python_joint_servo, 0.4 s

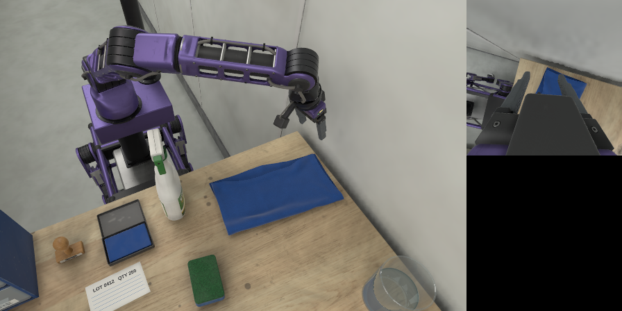R joints -8 50 58 62 -24 71 -48, 496 438 130, -7 37 -92, 98 19 1, 60. Torso joints 46. Camera 915 10 751, -54 26 -80, 43 90 0
arm.servo_j([-0.131, 0.864, 1.019, 1.086, -0.423, 1.244, -0.833])
arm.gripper.move(0.060)
torso.move(0.046)

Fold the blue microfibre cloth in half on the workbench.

arm.servo_j([-0.065, 0.783, 1.083, 1.140, -0.396, 1.289, -0.810])
torso.move(0.045)
